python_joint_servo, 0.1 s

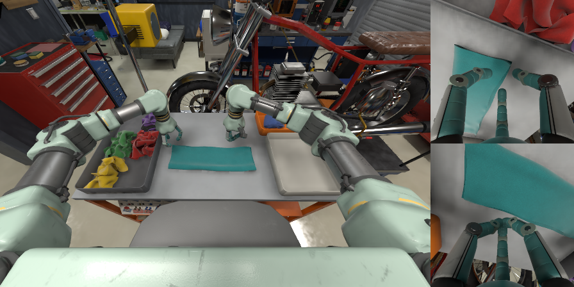R joints 73 19 -80 80 110 -112 15, 555 -81 990, 0 0 -100, 17 99 0, 0, tips 0 -5 146, 5 3 147, -5 3 147. L joints 71 34 -80 80 107 -104 -53, 566 222 964, 0 0 -100, 65 76 0, 42, tips 0 29 147, 25 -14 147, -25 -15 147. Torso joints 504. Base. Head 0 52. Camera 103 1 1532, 61 0 -79, 0 -100 0
right.servo_j([1.277, 0.326, -1.392, 1.388, 1.917, -1.951, 0.270])
right.gripper.move(0.000)
right.move_thumb(0.000, -0.005, 0.146)
right.move_index(0.005, 0.003, 0.147)
right.move_middle(-0.005, 0.003, 0.147)
left.servo_j([1.241, 0.594, -1.399, 1.392, 1.874, -1.813, -0.924])
left.gripper.move(0.042)
left.move_thumb(0.000, 0.029, 0.147)
left.move_index(0.025, -0.014, 0.147)
left.move_middle(-0.025, -0.015, 0.147)
torso.move(0.504)
base.move(0.000, 0.000, 0.000)
head.move(-0.002, 0.907)

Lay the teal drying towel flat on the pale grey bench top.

right.servo_j([1.278, 0.325, -1.393, 1.388, 1.918, -1.950, 0.281])
right.gripper.move(0.047)
right.move_thumb(0.000, 0.023, 0.124)
right.move_index(-0.031, -0.018, 0.110)
right.move_middle(0.031, -0.018, 0.110)
left.servo_j([1.248, 0.598, -1.402, 1.398, 1.883, -1.818, -0.903])
left.move_index(0.026, -0.014, 0.147)
base.move(0.000, 0.000, -0.001)
